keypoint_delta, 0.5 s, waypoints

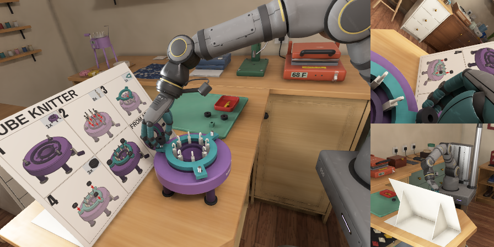R -94 299 423, -4 100 3, -77 -1 -64, 19, tips 13 22 104, 17 52 105, 4 54 106. Base. Camera 425, -6 52 85, 99 11 0

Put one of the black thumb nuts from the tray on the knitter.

R500506501488499490511500509t501520494i500490497m500492497 B500500500
